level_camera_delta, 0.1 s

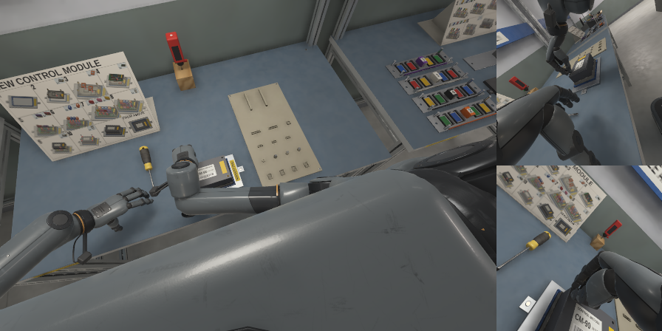R -207 685 301, 1 99 11, -33 -10 94, 0, tips 17 38 124, 24 53 125, 6 54 125, -13 41 60. L -373 717 146, 9 99 11, -65 14 -74, 96, tips 17 16 120, 29 -109 121, 6 -110 123, -18 -110 119. Base. Head -20 66. Camera 1638, 0 91 40, 100 0 0

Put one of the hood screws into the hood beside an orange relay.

R500501501500500500501t500504499i500498499m500497499r500500501 L500500500t500500500i500500500m500500500r500500500 E500500
